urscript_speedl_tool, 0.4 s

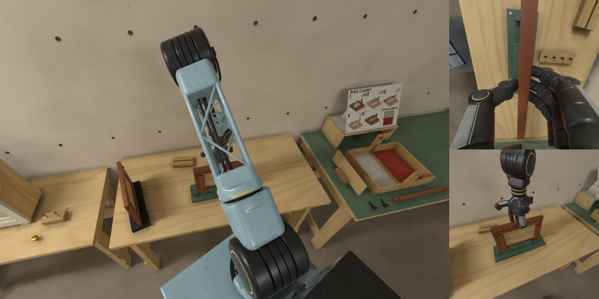R -25 937 716, -2 100 6, -22 -7 97, 13, tips 0 -21 176, 30 16 178, 0 15 178, -30 15 178. Camera 1178, 0 74 67, 100 0 0

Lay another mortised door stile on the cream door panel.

speedl(in_tool([0.000, -0.001, 0.011, 0.00, 0.00, 0.00]), a=5)
rq_move(255)
set_thumb([0.000, 0.000, 0.000])
set_index([0.000, 0.000, 0.000])
set_middle([0.000, 0.000, 0.000])
set_ring([0.000, 0.000, 0.000])
